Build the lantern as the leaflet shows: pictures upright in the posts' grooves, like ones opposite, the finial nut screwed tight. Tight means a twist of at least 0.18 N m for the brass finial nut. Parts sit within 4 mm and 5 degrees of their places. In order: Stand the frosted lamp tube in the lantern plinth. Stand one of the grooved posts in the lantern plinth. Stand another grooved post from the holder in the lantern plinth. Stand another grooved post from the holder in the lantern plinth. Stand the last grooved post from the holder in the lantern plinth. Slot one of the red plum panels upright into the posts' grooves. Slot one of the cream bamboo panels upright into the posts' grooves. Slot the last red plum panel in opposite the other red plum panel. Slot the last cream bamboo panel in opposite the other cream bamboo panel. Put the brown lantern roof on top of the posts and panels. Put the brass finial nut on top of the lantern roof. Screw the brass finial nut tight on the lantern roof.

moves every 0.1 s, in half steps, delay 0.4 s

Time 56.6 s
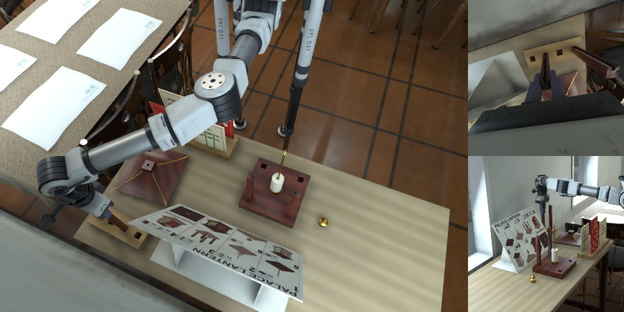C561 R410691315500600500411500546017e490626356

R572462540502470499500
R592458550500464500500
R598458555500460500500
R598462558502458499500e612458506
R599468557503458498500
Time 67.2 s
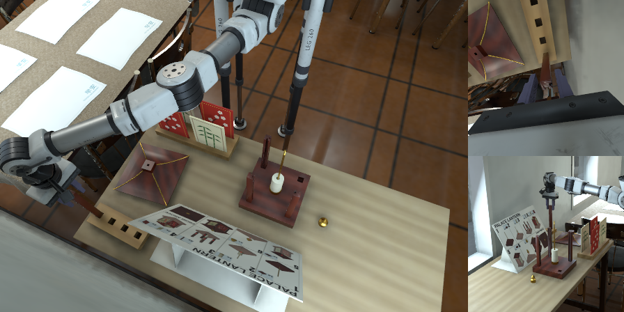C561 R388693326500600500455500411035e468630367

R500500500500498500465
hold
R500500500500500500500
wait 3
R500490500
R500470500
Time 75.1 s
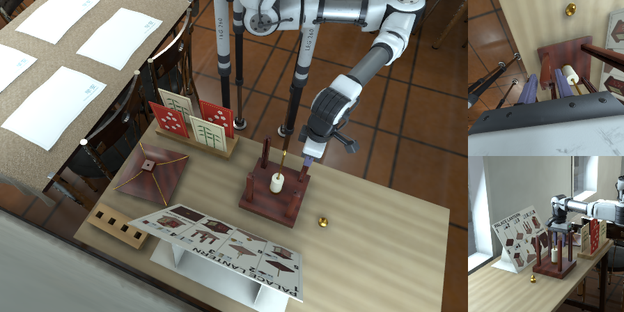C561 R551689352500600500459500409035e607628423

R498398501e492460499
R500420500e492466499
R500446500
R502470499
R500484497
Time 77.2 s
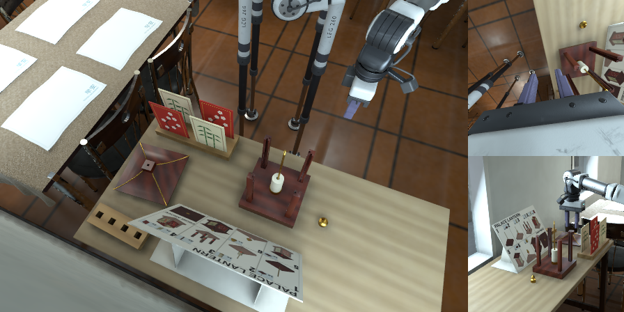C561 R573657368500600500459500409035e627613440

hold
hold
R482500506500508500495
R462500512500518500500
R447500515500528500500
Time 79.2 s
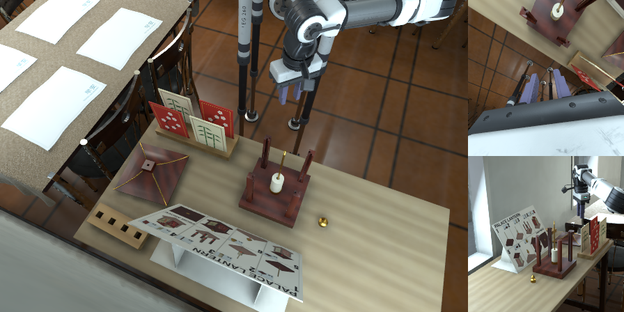C561 R531657379500600500404500471030e614612410

R440500516501540502500
R439500514501540502500
R438498512498540501500
R439498514498540501500e444504452
R438496517500538500500e439504452
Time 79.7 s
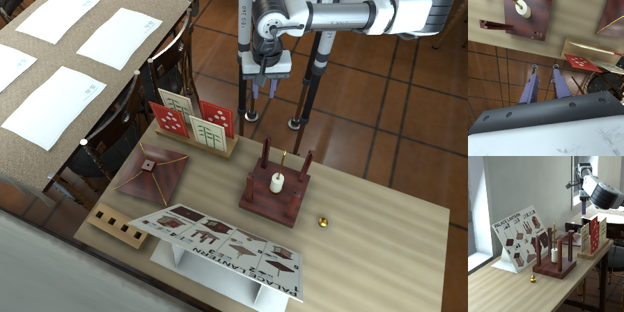C561 R513657383500600500401500510030e602611396

R437496518500538500500
R436496516500540500500
R436496514501540502500
R437498515501540502500
R437502515500540500500
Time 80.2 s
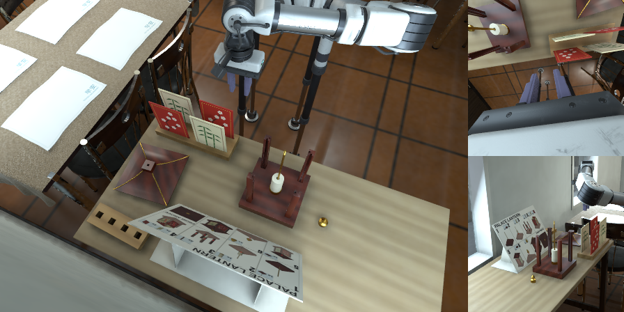C561 R497657387500600500410500544030e587611384

R438502517500540500500
R440502518500538500500
R438504520498538501500
R434506518500540503500
R434508518501540502500
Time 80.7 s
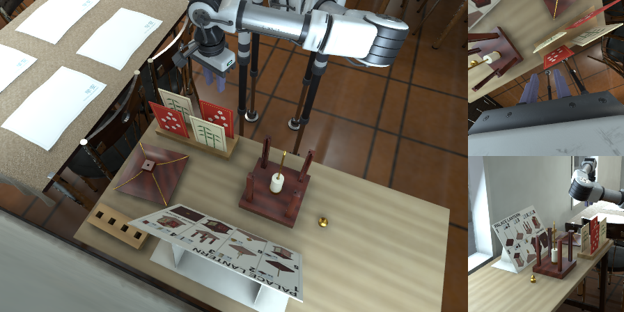C561 R483656391501600500429500571030e569611375

R436512516500540500500
R437518515500540500500e429520487
R440522516500540500500
R443528513500538500500
R445532512500538503500
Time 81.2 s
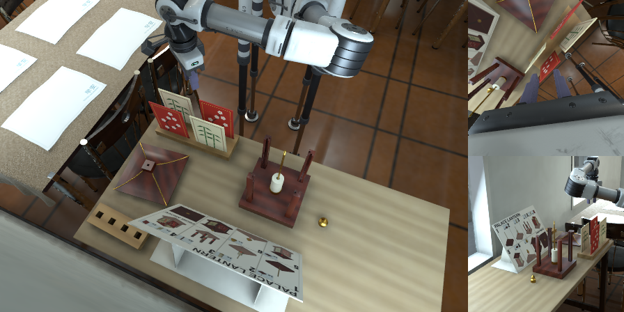C561 R465658396500600500461500592030e550612371

R452538512500540503500
R458542510500540500500
R465546510500540500500
R469548508500540500500
R476552505498538501500
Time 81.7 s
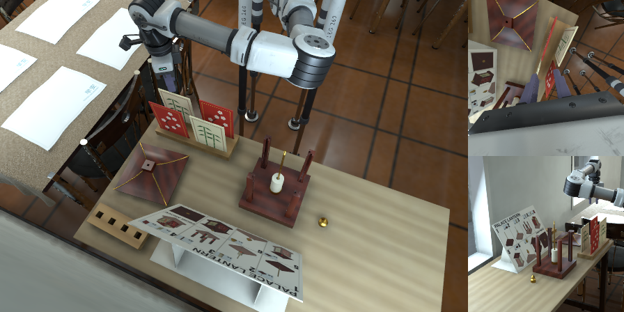C561 R450666399500600500496500600030e535618369

R482556506500536500500
R488554504501528502500
R491548501501520502500
R496534501
R498518501500504500500
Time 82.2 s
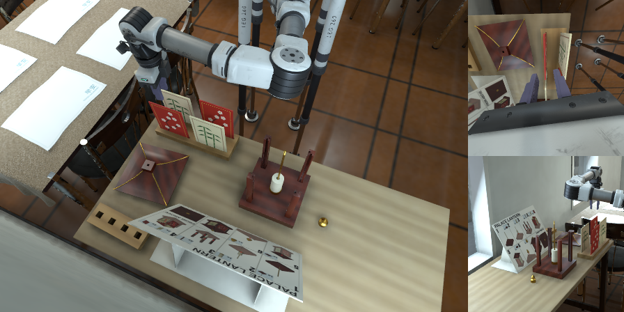C561 R443677401500600500527500596030e527626368

R500506500
R500502500
hold
hold
hold
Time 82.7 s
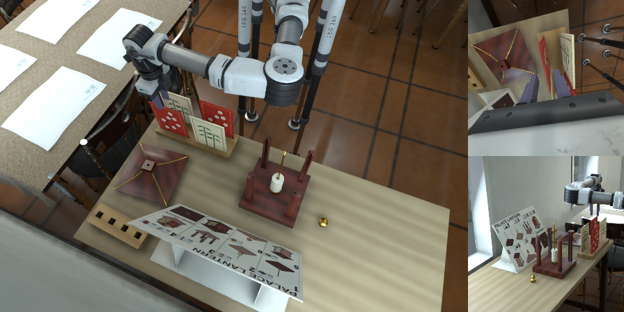C561 R442686402500600500539500592030e526630368

R504522502498502501500
R505544504498504501500
R505554504
R502546503
R500530500e502522499
R500516500
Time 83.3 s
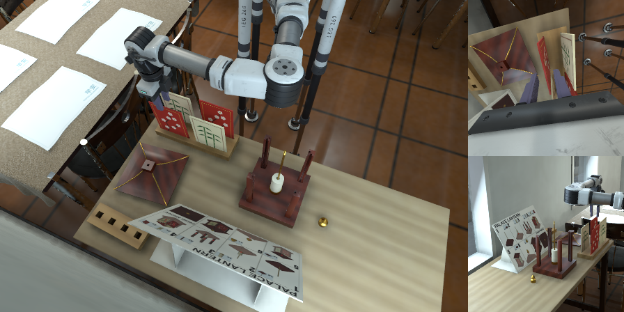C561 R442691402500600500540501591030e526632368

R499506498
R500502500
hold
hold
R500500500500500500470
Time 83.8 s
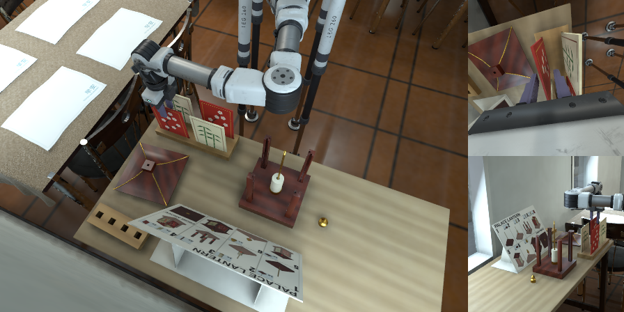C561 R442698402500600500541501591030e526636368

hold
hold
hold
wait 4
R500488500
R500466500
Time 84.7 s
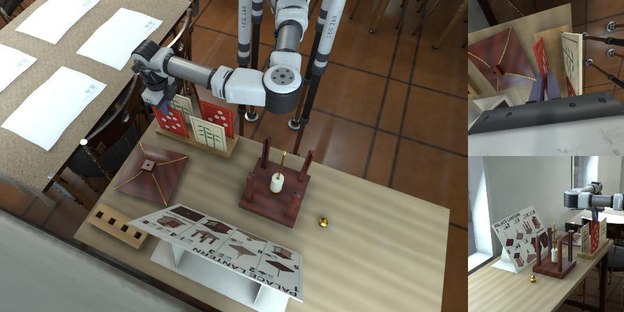C561 R442698402500600500541501591003e526636368

R500450497
R501450494
R503446480
R507432461
R513416446502500499500
R525410438
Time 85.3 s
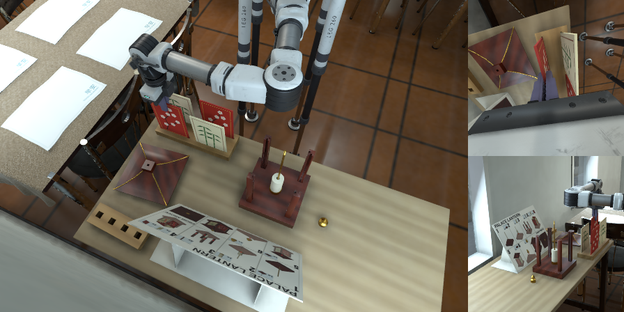C561 R443690402499600500541501591003e527632368

R540412435
R554418435
R565426436e576448510
R574434435e581450514
R582440436e582464515
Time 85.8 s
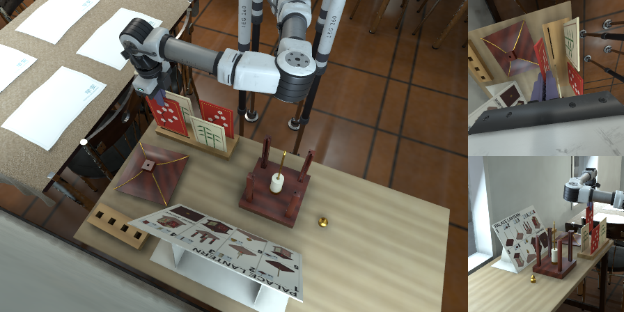C561 R448669389500600501541500591003e535622368

R586448439
R590456441e586472525
R592460442e585462533
R593462444e579474532
R593466441
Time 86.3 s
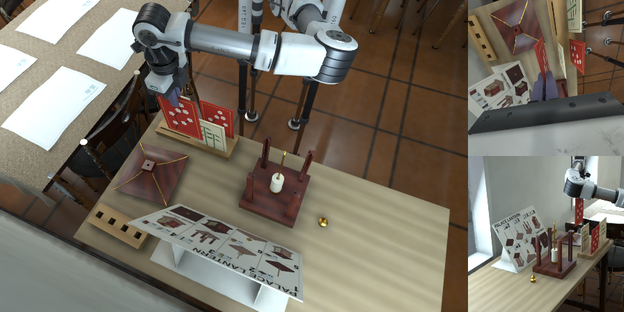C561 R465654374500600500541500591003e556613371

R592470437
R591466435
R592464432e550472536
R589466429e544466538
R586474424
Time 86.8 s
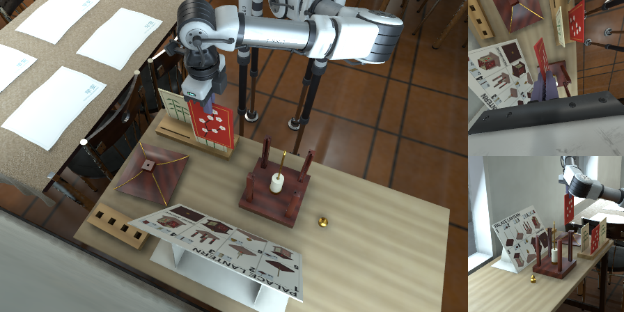C561 R489644359500600500541500591003e576608378

R584484421
R573498426
R559510441
R540522459
R523532477
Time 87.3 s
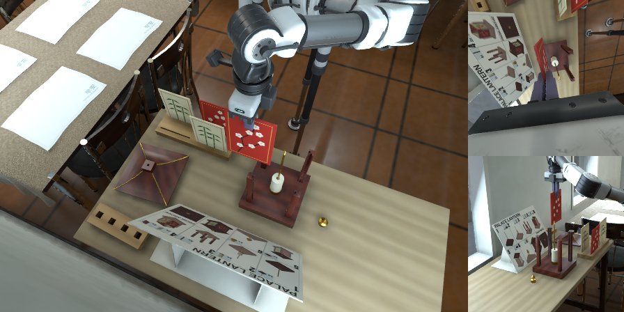C561 R514636338500600501541499591003e586605385

R512532489
R503522498
R500512500
hold
hold
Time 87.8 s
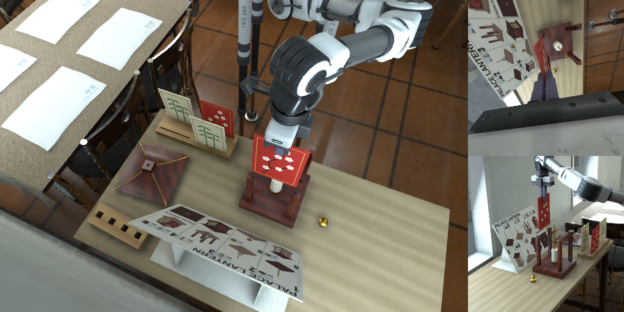C561 R523641329500600500541500591003e588609385

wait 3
R498502501
R498506501
R498510501
R500510500
R500510500
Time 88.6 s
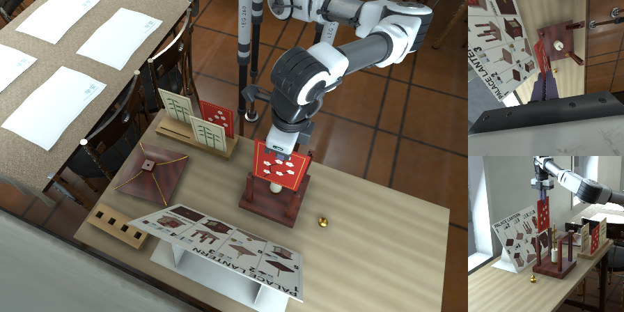C561 R523643329500600500541500591003e589610385

R500510500
R500510500
R500510500
R500508500
hold
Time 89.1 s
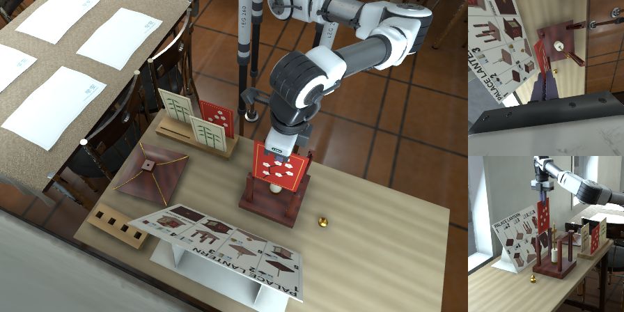C561 R523646329500600500541500591003e589611385

hold
hold
R500526500e506488508
R500554500e511496509
R502578499e515518504
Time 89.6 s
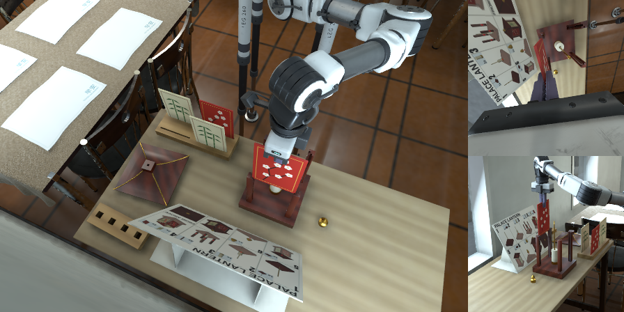C561 R523648329500600500541500591003e590612385

R500590497
R499596498
R500594500
R501590502
R501586502
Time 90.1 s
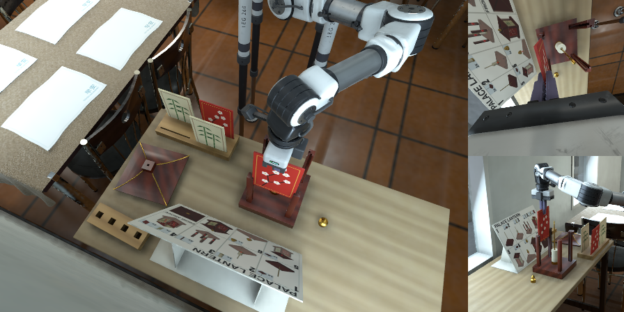C561 R523662328500600500541500591003e592615386

R500572503
R501554502
R501534502
R501522502
R500512500
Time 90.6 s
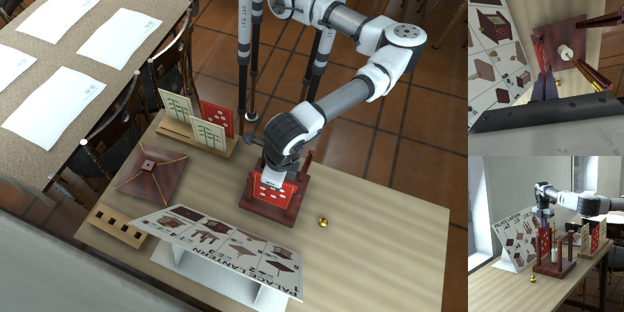C561 R523686329500600500541500591003e594626385

R500508500
hold
hold
hold
R500500500500500500527
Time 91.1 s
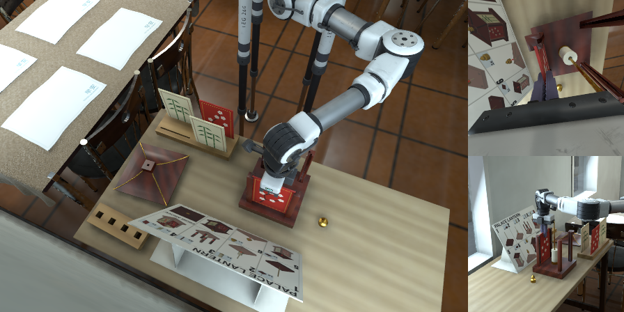C561 R523690329500600500541500591003e594628385

hold
hold
hold
hold
hold
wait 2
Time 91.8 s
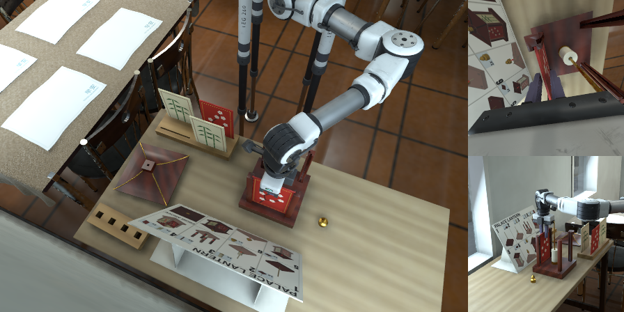C561 R523691329500600500541500591030e594628385

R500476500
R502454499
R500452500
R495464503
R482468520
R469464539
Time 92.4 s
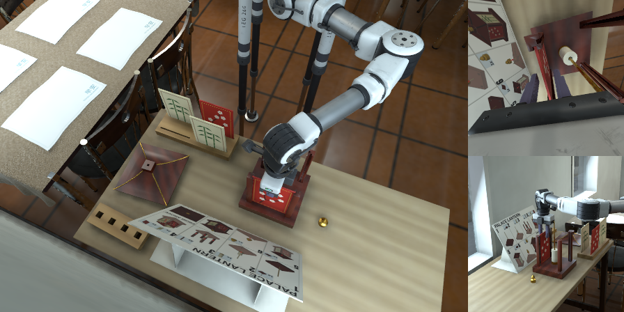C561 R523686329500600500541500591030e594626385

R451458559
R439456570
R432462580
R427470584
R428484588
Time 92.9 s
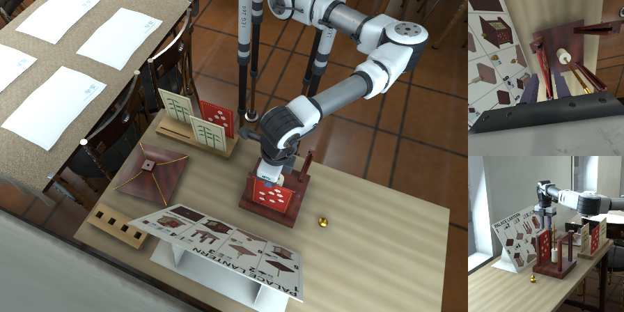C561 R518676336500600500541500591030e593621385

R427498591
R430512591
R431522593
R433532592
R432536587
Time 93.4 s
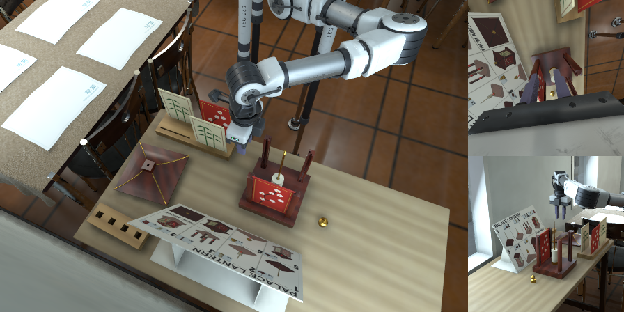C561 R499670358500600500541500591030e586614382

R438542578
R446546565
R464544545
R480538524
R493526510
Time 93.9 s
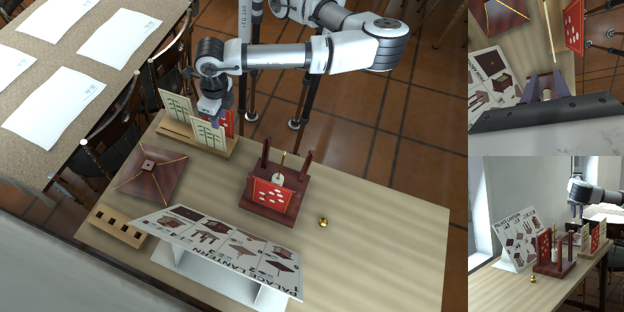C561 R483677378500600500541500591030e572614375

R497514502
R498506501
hold
hold
hold
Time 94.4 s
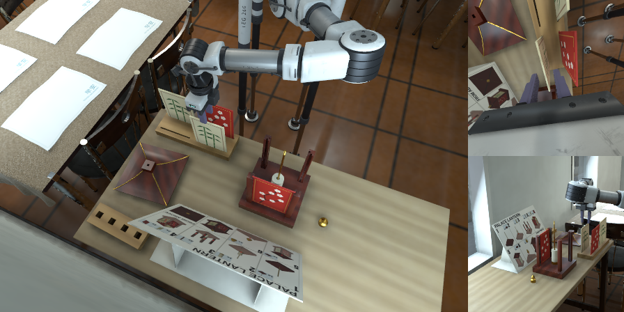C561 R477686387500600500541500591030e565617372

hold
R500522500
R498546501
R497554500
R497544500
R500528500
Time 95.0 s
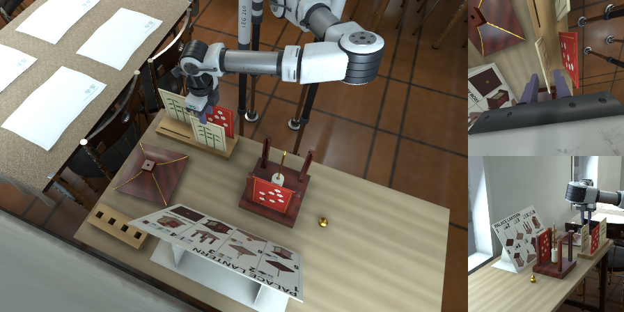C561 R477690387500600500541500591030e565618372

R500514500
R500506500
hold
hold
hold
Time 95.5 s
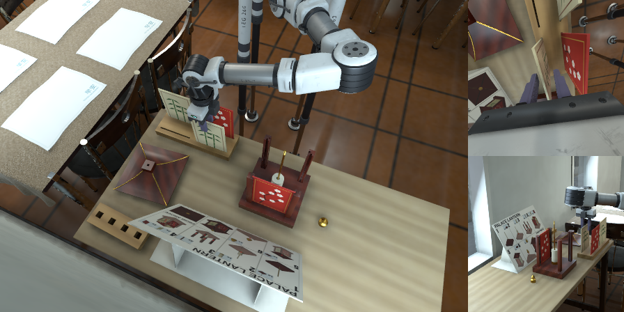C561 R476698387500600500541500591030e564623371

R500500500500500500470
hold
hold
hold
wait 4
R501488502
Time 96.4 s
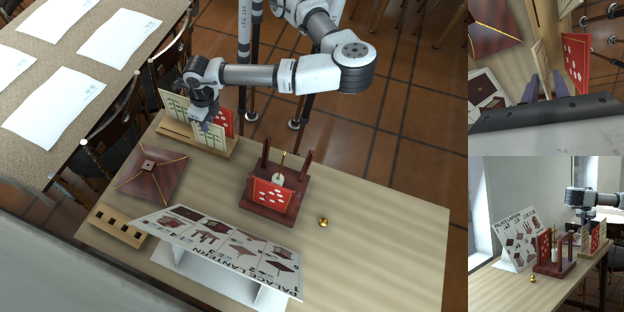C561 R476698387500600500541500591013e563623371

R503466500
R503454500e509482506
R504456499500498500500e509486506
R513454494500490500500
R526438484500480500500
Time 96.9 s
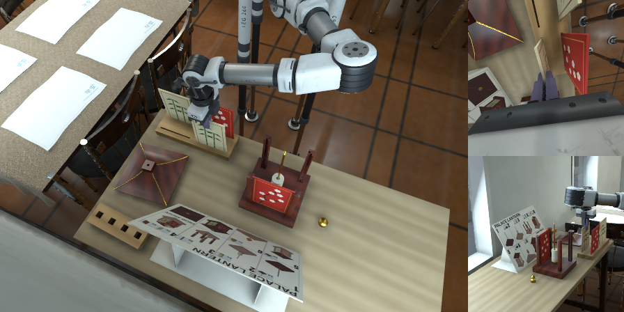C561 R477694387500600500541500591003e564621371

R540420477500470500500
R549410472500464500500
R554406466500460500500
R558404464500460500500
R561404462500460497500
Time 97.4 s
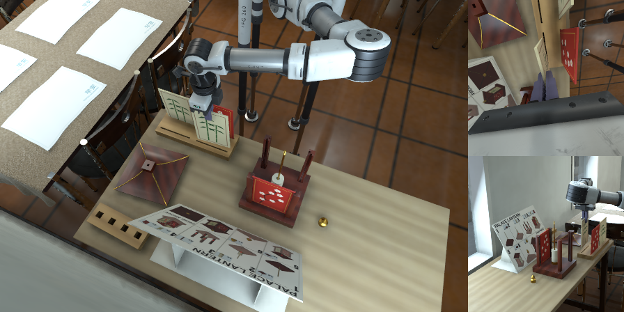C561 R483678384499600500526500597003e571614375

R561404462500460497500
R560406460500460500500
R561408462500460500500
R563412460500462500500
R564416455499462498500
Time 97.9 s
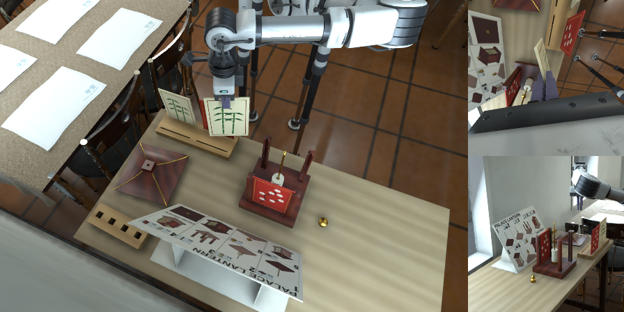C561 R498653374500600500490500599003e586603386

R569422449499460498500
R574426445500460500500
R579436442500460500500
R581450438500460500500
R580472433499460498500
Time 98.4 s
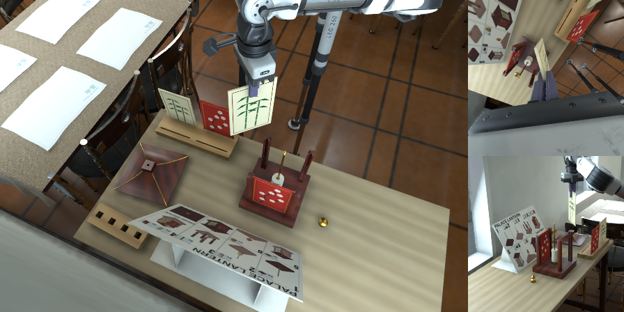C561 R515631363500600500456500590003e594594398

R578494430499462498500
R570516436499462498500
R557534445500460500500
R543552457500460500500
R534570468500462500500
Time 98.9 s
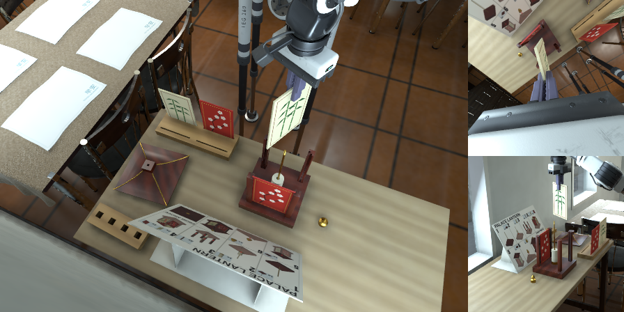C561 R535623346500600500428500569003e598591404

R523574481499470498500
R513564491499480498500
R503544498500490500500
R500526500
R500512500
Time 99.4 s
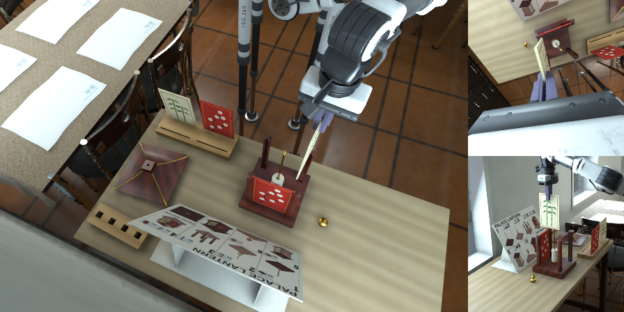C561 R544638337500600500410500543003e602596404

R500504500
hold
hold
hold
hold
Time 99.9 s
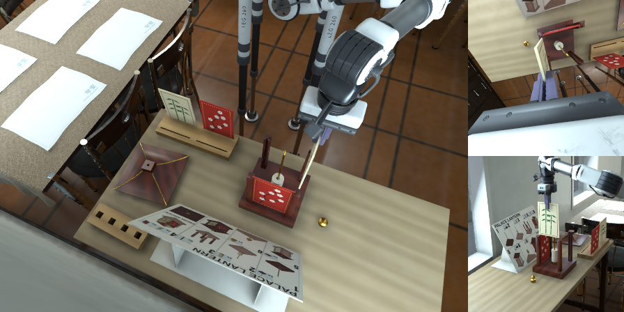C561 R545643337500600500409500541003e603598404

R500502500
R500506500
R502510499
R500510497
R499510498
R500510500
R500512500
R500512500
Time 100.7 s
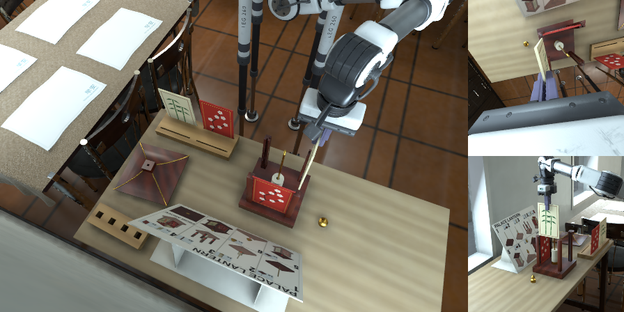C561 R545645337500600500409500541003e604599404

R500510500
hold
hold
hold
R498524501
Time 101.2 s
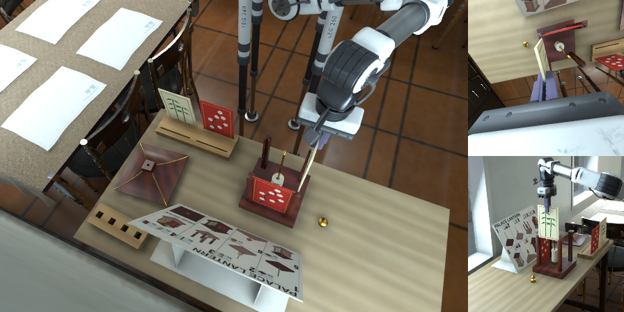C561 R545648337500600500409500541003e604600404

R497552500
R500578497
R503590498
R502596499
R500594500
R500592500
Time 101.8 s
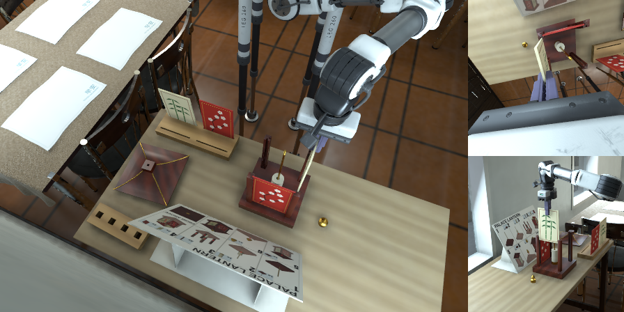C561 R545657337500600500409500541003e605604403

R498588501
R498572501
R498554501
R500534500
R501524502
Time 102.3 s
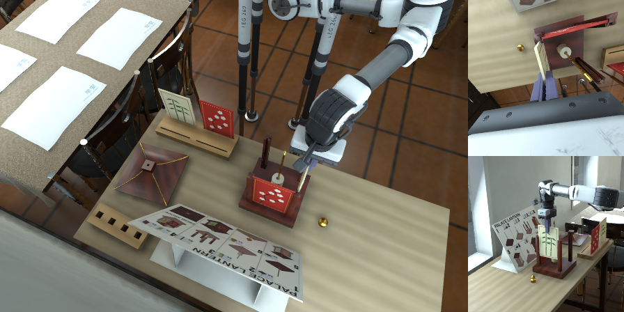C561 R545681336500600500409500541003e608615401

R501512502
R501508502
hold
hold
R502502499500500500527
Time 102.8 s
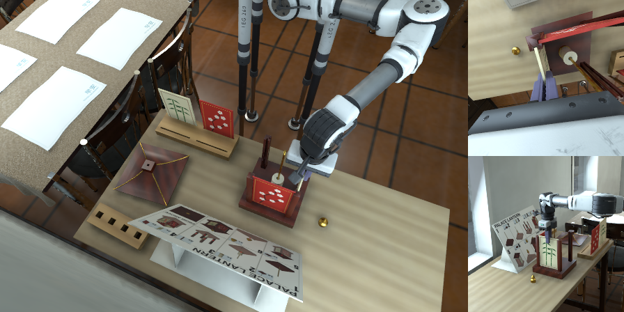C561 R545691337500600500409500541003e608619400

hold
hold
R500502500
hold
hold
hold
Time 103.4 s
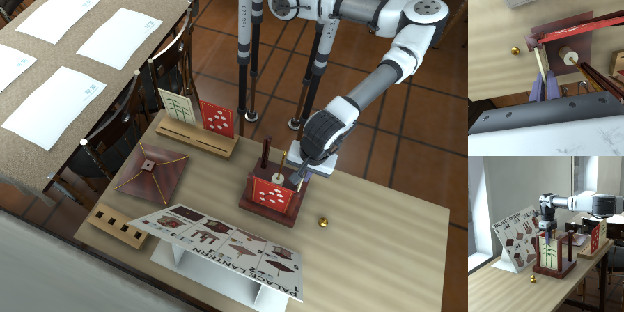C561 R545691337500600500409500541029e608620400

hold
hold
R501472502
R501446502
R499436506500508500500
R496444512500516500500
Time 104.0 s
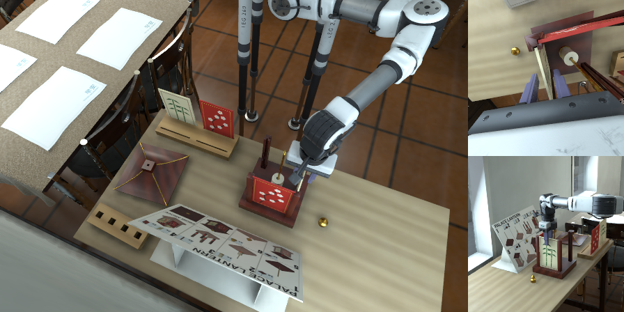C561 R545691337500600500409500541030e608619400

R492452523500528500500
R488456538500536500500
R480460558500540500500
R471464572500540500500
R464472580502540499500
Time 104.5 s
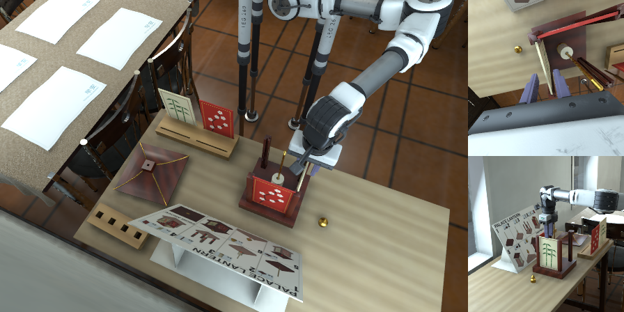C561 R544677339500600500414500550030e609613403

R456478580502540499500
R443484575501540502500
R432488570501540502500
R422494563502542499500
R418498558502542499500
